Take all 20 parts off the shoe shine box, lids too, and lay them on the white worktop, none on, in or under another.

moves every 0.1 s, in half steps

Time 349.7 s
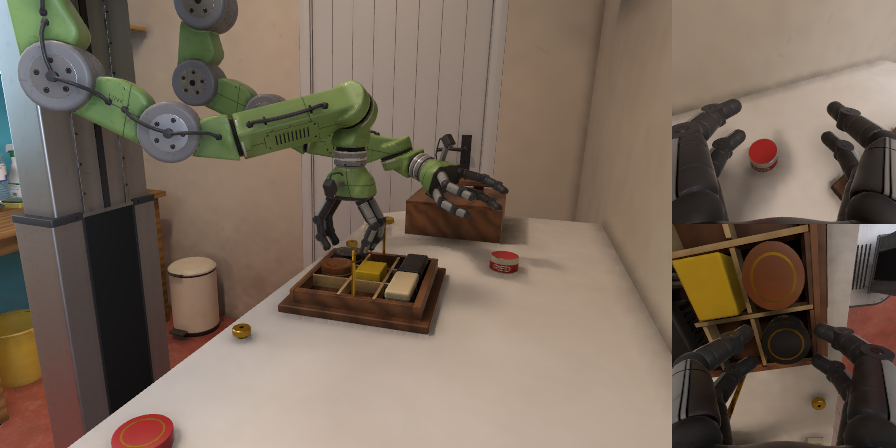C516 R505569464500600500410500544060t518462647i518538646m482538646r482462646e430516448 L571550473558528424421499439085t518551647i518449647m482449647r482551647e460512528

R497506503
R495508504
R495508504
R496508502
R497506499
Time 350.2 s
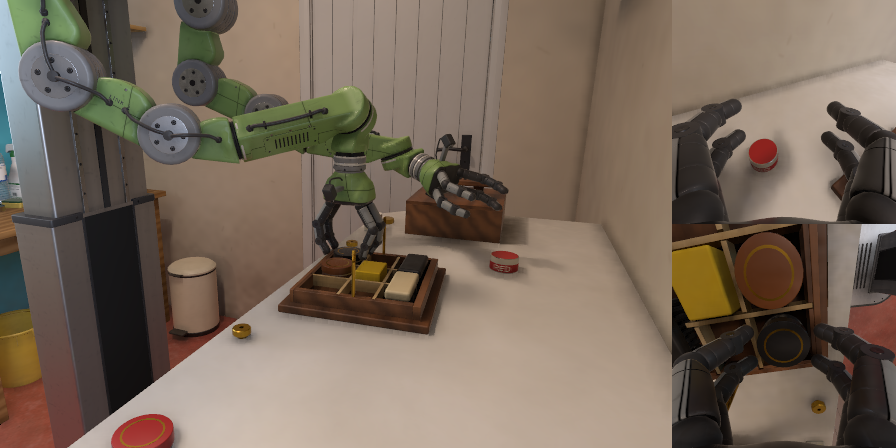C516 R505572465500600500410500544060t518462647i518538646m482538646r482462646e430516448 L571550473558528424421499439085t518551647i518449647m482449647r482551647e460512528

R497504497
R497504497
hold
R497498499
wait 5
Rt500501500
Rt500505500i500495500m500495500r500505500
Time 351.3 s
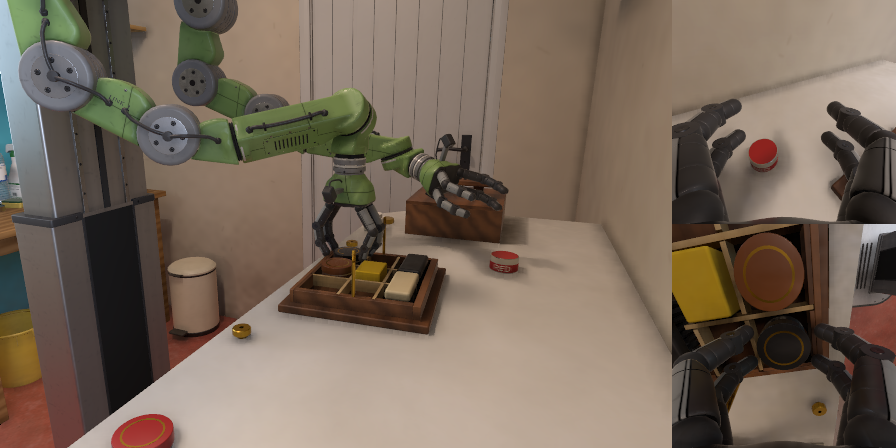C516 R505572464500600500410500544059t518463647i518538646m482538646r482462646e430517448 L571550473558528424421499439085t518551647i518449647m482449647r482551647e460512528

hold
Rt500505500i500495500m500495500r500505500
Rt500505500i500495500m500495500r500505500
Rt500505500i500495500m500495500r500505500
Rt500505500i500495500m500495500r500505500
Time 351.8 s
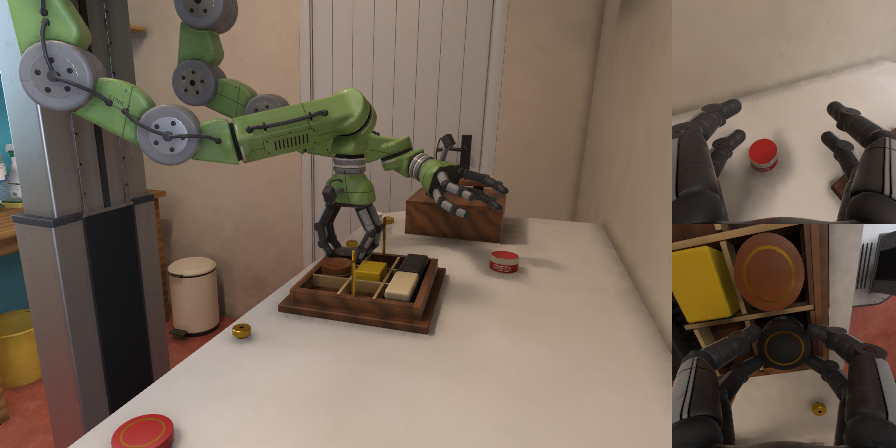C516 R505572464500600500410500544044t518471647i518531647m482531647r482470647e430517448 L571550473558528424421499439085t518551647i518449647m482449647r482551647e460512528

Rt500500499i500499500m500501500r500500501
Rt500505499i500494499m500494499r500506499
Rt500510497i500487497m500487497r500513496
Rt500513497i500483496m500482496r500518495
hold
hold
Ri500484496
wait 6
R496494502
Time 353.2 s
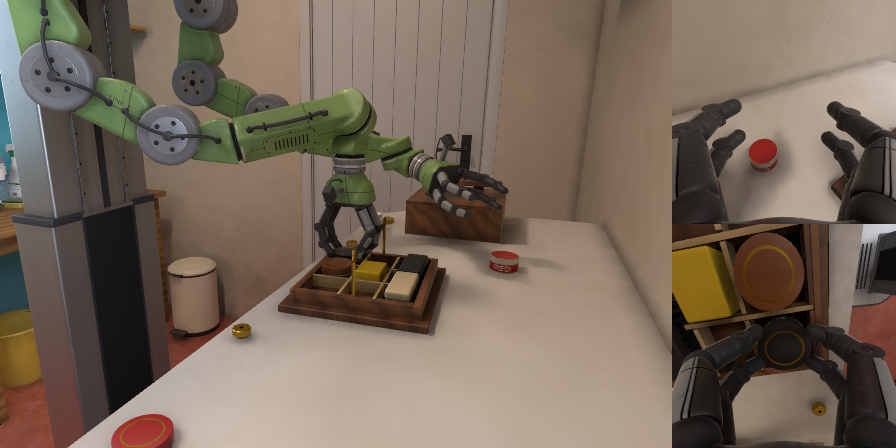C516 R505572464500600500410500544041t519473646i518529646m482529646r482472646e430517448 L571550473558528424421499439085t518551647i518449647m482449647r482551647e460512528

R496488502
R497482499
R497480499
R497480499
R496480500
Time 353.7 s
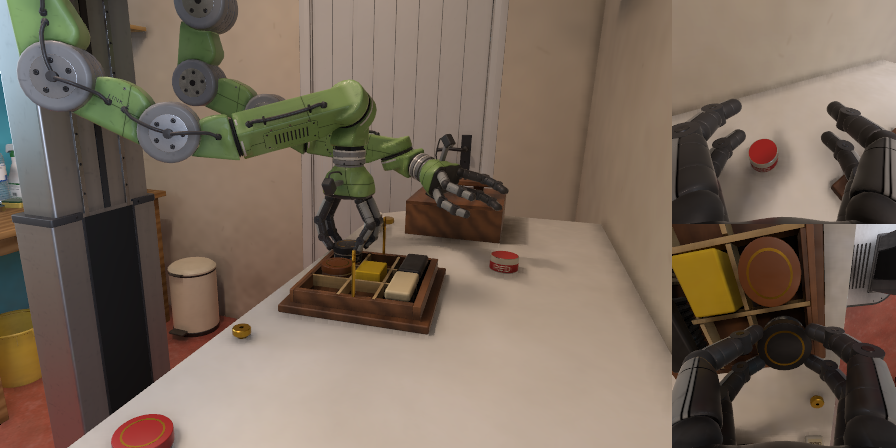C516 R505568465500600500410500544040t519473646i518529646m482529646r482472646e430516448 L571550473558528424421499439085t518551647i518449647m482449647r482551647e460512528

R496484500
R497486499
R497480499
R499468498
R497452499
